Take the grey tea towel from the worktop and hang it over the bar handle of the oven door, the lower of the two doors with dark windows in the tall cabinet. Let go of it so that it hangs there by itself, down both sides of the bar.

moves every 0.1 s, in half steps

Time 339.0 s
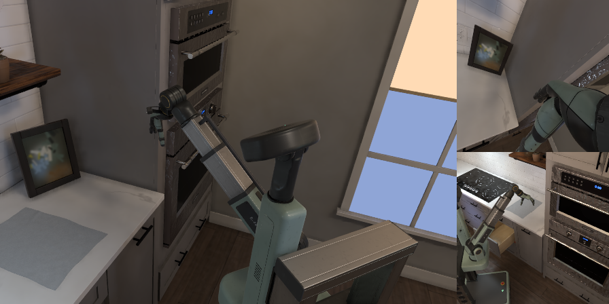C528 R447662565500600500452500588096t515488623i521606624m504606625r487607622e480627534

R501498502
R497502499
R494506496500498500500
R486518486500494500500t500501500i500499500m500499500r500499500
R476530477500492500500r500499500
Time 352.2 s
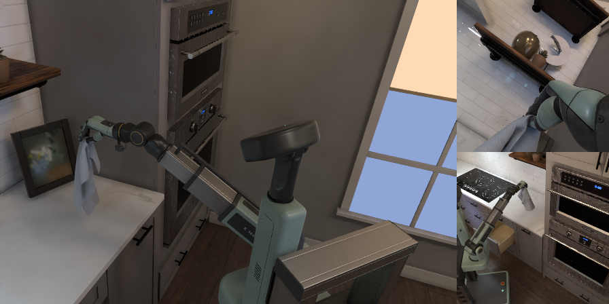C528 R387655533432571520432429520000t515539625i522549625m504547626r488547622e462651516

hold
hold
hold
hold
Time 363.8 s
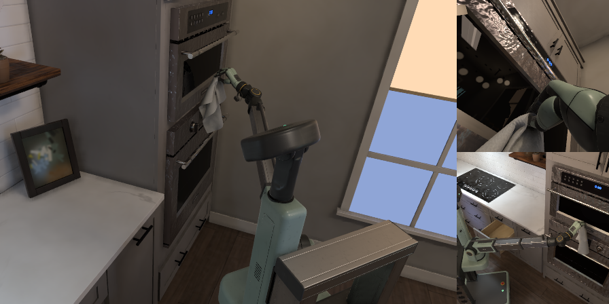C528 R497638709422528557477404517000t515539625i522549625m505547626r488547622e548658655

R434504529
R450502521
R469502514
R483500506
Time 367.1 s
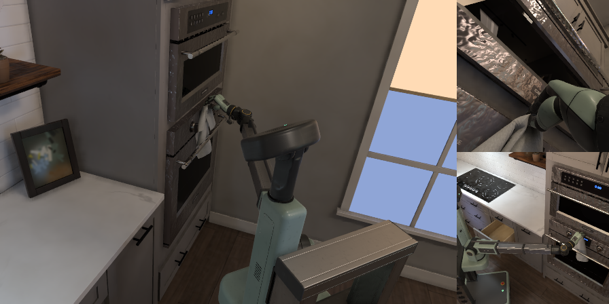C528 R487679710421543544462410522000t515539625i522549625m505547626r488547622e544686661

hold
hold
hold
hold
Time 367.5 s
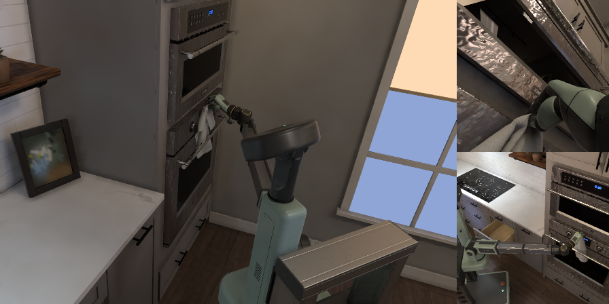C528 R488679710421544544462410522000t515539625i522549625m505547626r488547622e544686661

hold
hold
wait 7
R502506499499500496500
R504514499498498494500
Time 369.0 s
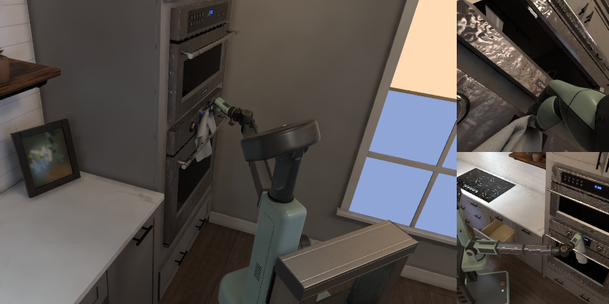C528 R489686710424552539453415524000t515539625i522549625m505547626r488547622e546687662

R522588496484488468500
R526590495483488466500
R539580490483490466500
R553568487486494467500
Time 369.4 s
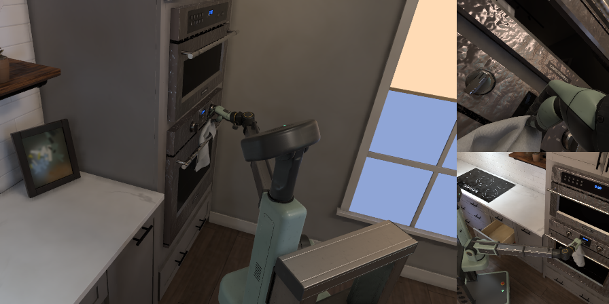C528 R493701709433568529437427527000t515539625i522549625m504548626r488547622e549690665

R570554480487496471500
R577546478488498473500
R577550478488500473500
R572558482488500473500
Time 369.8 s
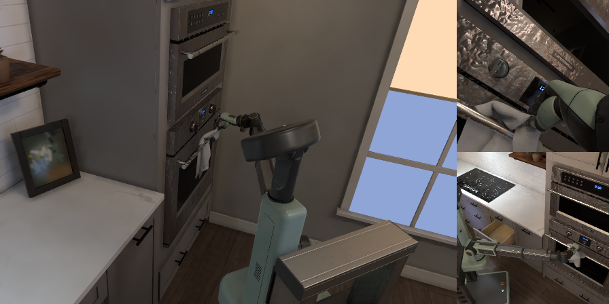C528 R505711705445580523426440531000t515539625i522550625m504548626r488547622e558690664

R558572485488500473500
R541584489490500474500
R525592493491500476500
R514596497492500478500
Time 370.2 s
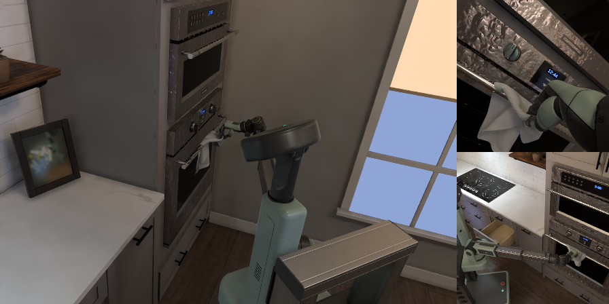C528 R514724703457588518419453534000t515539625i522550625m504548626r488547622e561695663

R508594499492500479500
R506584500493500481500
R504564499494500485500
R502544499
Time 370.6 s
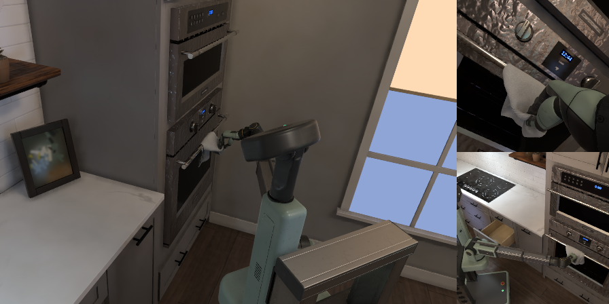C528 R515738702466593514414463536000t515540625i522550625m504548626r488547622e560703664

R499524498498500494500
hold
hold
R500500500
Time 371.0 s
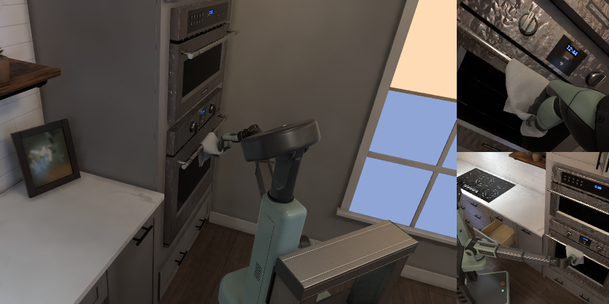C528 R516742702468594513413466536000t515540625i522550625m504548626r488547622e559705664

hold
hold
hold
hold
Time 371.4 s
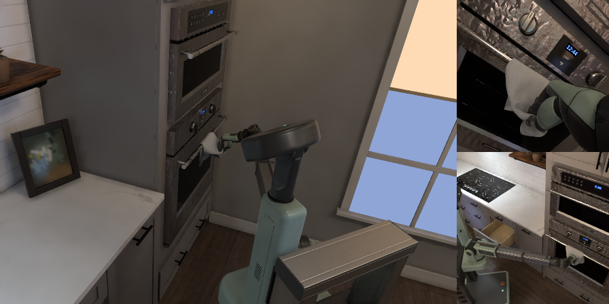C528 R516742702468594513413466536000t515540625i522550625m504548626r488547622e559705664

hold
hold
Rt504527487i497484492m500493495r499503500
Rt502508495i499502499m499507499r499511501
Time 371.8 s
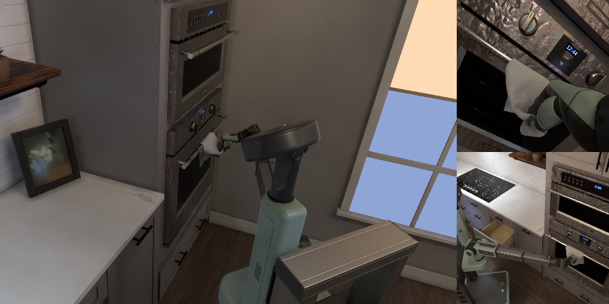C528 R516742702468594513413466536000t515540625i522550625m504548626r488547622e559705664

Rt500488500i500514501m500518500r499520501
Rt500482501i499520500m501521500r500520500
Rt500480501i499518499m501516500r501513499
Rt500490500i499509499r501507499
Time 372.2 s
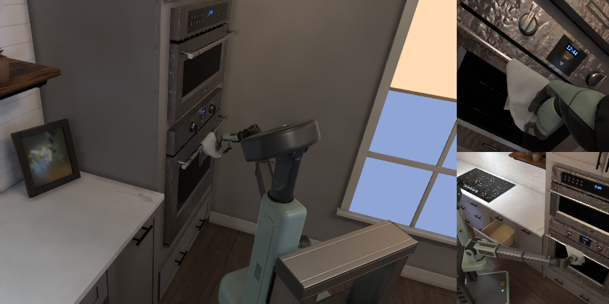C528 R516742702468594513413466536029t515525624i522569625m504569625r487569622e559705664

Rt500497500m500502500
Rt500501500i500499500r500501500
R504498499t500498500i500503500m500503500r500503500
R509494496t500494500i500506500m500506500r500506500
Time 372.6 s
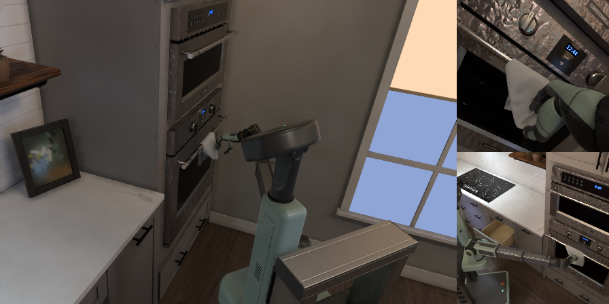C528 R516742702468594513413466536034t515522624i521571625m504571625r488572621e559705664

R520488490t500491500i500509500m500509500r500509500
R535482485t500489500i500510500m500510500r500510500
R553474476t500489500i500511500m500511500r500511500
R570466470t500489500i500511500m500511500r500511500
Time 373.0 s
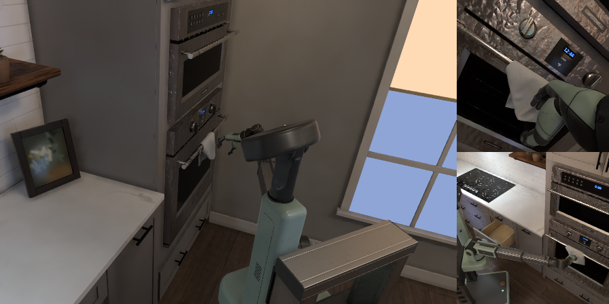C528 R520739700468594513413466536060t515510624i521584625m504584625r488585622e563703662

R579460466t500489500i500511500m500511500r500511500
R583458465t500489500i500510500m500510500r500510500
R579460466t500489500i500510500m500510500r500509500
R570464470t500490499i500510499m500511500r500508500
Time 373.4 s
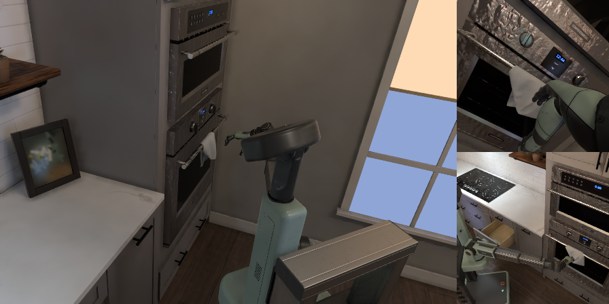C528 R532734695468594514413465536085t515497624i521597625m504597625r487597622e575698656

R555472475t500493499i500507499m500508500r500507500
R539482483r500505500
R522490492r500503500
R509494496
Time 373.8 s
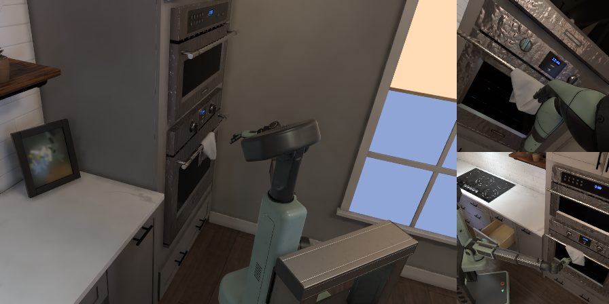C528 R541729691468594514413465536096t515488623i521606624m504606625r487606622e581694653

hold
hold
R500498500
hold
